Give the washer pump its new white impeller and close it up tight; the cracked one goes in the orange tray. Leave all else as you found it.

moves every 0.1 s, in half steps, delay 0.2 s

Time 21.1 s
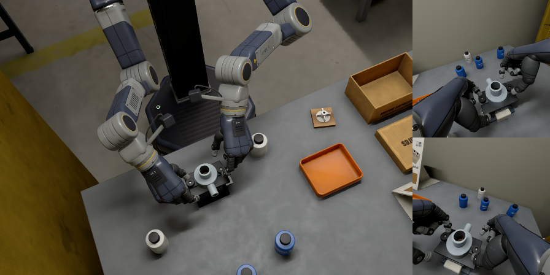C561 R464730345539591516538500408030t513514625i515575625m506543574r490541566l478539560e427725426 L481731362461591484461500592028t515481624i515420625m506456574r490460566l479461559e534713456

R506496476t501510499 L493500525i500509500
R520498480t502513499 L483502523i501511500
R529498493t505514499 L473502512i502511500
R531498503t509514499 L469502506i503514499
R514498489t512509500 L479502523i504516499
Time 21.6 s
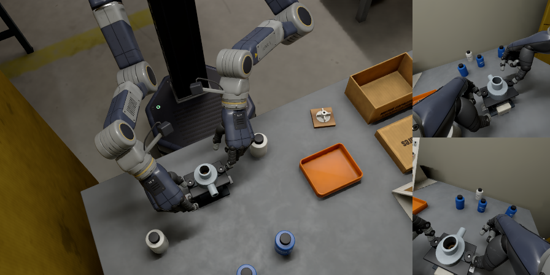C561 R464730340539591517539500408032t509512624i515575625m506543574r490541566l478539560e426721423 L482731367462591483460500592029t515481624i513418626m506456574r490460566l479461559e535715459

R482498472t506500500 L495502540i504517499e520514520
R449498492t499495501 L520500518
R442498527t497493501 L544498480i499497500
R471500555 L528498451i499492500
R511500564 L499498443
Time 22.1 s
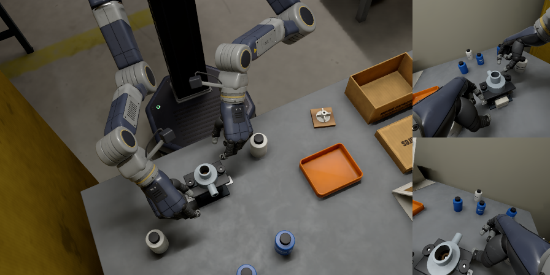C561 R463730337539591516539500408020t518524624i515575625m506543574r490541566l478539560e425719421 L482731371461591484461500592021t515481624i517434625m506456574r490460566l479461559e537717461

R536500538 L472498470i499495500
R538498504 L461498504
R518496488 L477498516
R495496487 L500500515
R490498483t502506500 L505500518i502507500
